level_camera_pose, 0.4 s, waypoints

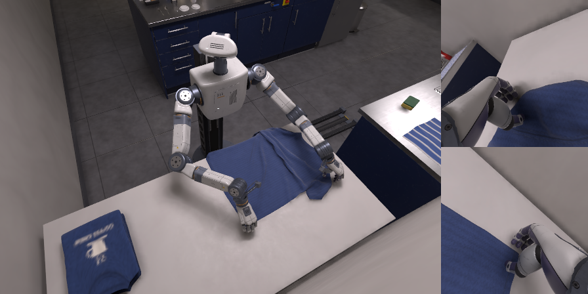R 136 1166 390, 0 100 0, 46 0 -89, 38, tips 15 21 124, 21 74 125, 4 73 125, -12 74 122, -28 76 109. L 603 1163 631, 0 100 0, -92 0 39, 40, tips 15 -19 125, 21 -74 125, 4 -75 125, -13 -75 122, -28 -77 109. Base. Camera 1183, 0 81 59, 100 0 0
R534791348500600500546500411038t500500500i500500500m500500500r500500500l500500500 L651791408500600500408500539040t500500500i500500500m500500500r500500500l500500500 B500500500

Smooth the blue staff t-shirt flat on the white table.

R534792348500600500546500411038r500501500l500501500 Lt499500500r500499500
